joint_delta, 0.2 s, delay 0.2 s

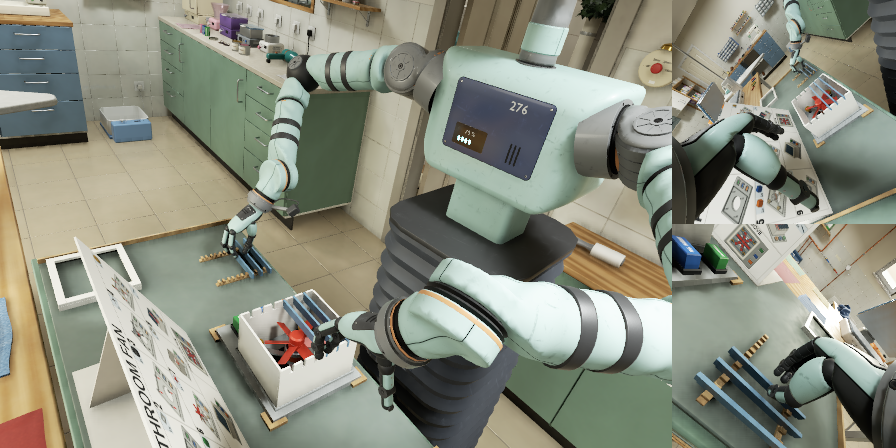R joints 18 79 -66 113 17 -45 101, 344 -378 901, 1 0 -100, 100 -8 1, 13, tips 12 26 104, 18 52 106, 3 52 106. L joints 59 49 -51 81 125 -82 -27, 506 151 1105, -1 0 -100, -9 100 0, 81, tips 13 10 103, 18 -89 104, 3 -90 105. Torso joints 416. Base. Camera 797 367 1512, -62 -60 -51, -75 65 14

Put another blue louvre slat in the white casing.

R499497501500499496501501t500500500i500500500m500500500 L500500500500500500500500 B500500500
